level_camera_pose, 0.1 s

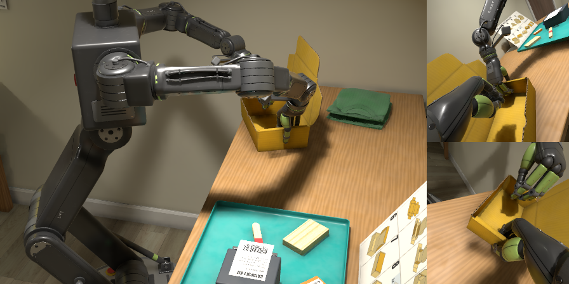R 209 853 1465, 3 99 -16, -18 16 97, 5, tips 16 48 122, 21 67 125, 4 68 125, -12 66 121, -27 70 109. L 149 782 1572, 21 95 -24, -64 32 70, 0, tips 15 -51 121, 23 -53 126, 5 -50 124, -13 -51 122, -27 -53 110. Base. Camera 1732, -1 50 86, 100 2 0
R552713616503599484482516597005t500500500i500500500m500500500r500500500l500500500 L537696643521595476436532570000t500500500i500500500m500500500r500500500l500500500 B500500500

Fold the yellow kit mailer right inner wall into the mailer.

R552714616503599483482517597000t503519489i500485496m500495498r500496499l500498500 L536694640524594477426533558000t503479488i496518492m500506497
